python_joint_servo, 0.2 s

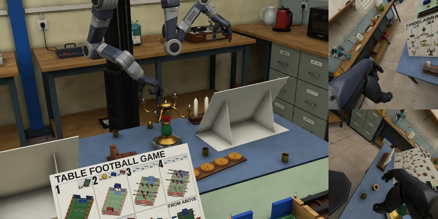R joints 2 -25 5 111 38 -76 -77, 269 -130 167, 0 0 -100, 43 90 0, 74, tips 15 2 124, 24 91 126, 7 91 125, -10 40 66, -21 39 60. L joints -11 12 68 134 8 -106 -27, 303 401 367, 1 0 -100, -88 -47 0, 43, tips 15 -7 124, 15 -87 126, 6 -44 74, -10 -40 66, -21 -39 60. Torso joints 835. Base. Camera 1518 -1253 811, -66 64 -39, 71 71 -3
right.servo_j([0.040, -0.435, 0.090, 1.946, 0.664, -1.332, -1.341])
right.gripper.move(0.074)
right.move_thumb(0.015, 0.002, 0.124)
right.move_index(0.024, 0.091, 0.126)
right.move_middle(0.007, 0.091, 0.125)
right.move_ring(-0.010, 0.040, 0.066)
right.move_little(-0.021, 0.039, 0.060)
left.servo_j([-0.196, 0.209, 1.187, 2.336, 0.136, -1.846, -0.473])
left.gripper.move(0.043)
left.move_thumb(0.015, -0.007, 0.124)
left.move_index(0.015, -0.087, 0.126)
left.move_middle(0.006, -0.044, 0.074)
left.move_ring(-0.010, -0.040, 0.066)
left.move_little(-0.021, -0.039, 0.060)
torso.move(0.835)
base.move(0.000, 0.000, 0.000)

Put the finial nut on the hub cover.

right.servo_j([0.028, -0.445, 0.092, 1.801, 0.702, -1.222, -1.466])
right.gripper.move(0.075)
right.move_thumb(0.015, 0.001, 0.124)
right.move_middle(0.007, 0.092, 0.125)
right.move_ring(-0.010, 0.040, 0.065)
left.servo_j([-0.196, 0.209, 1.187, 2.336, 0.137, -1.846, -0.473])
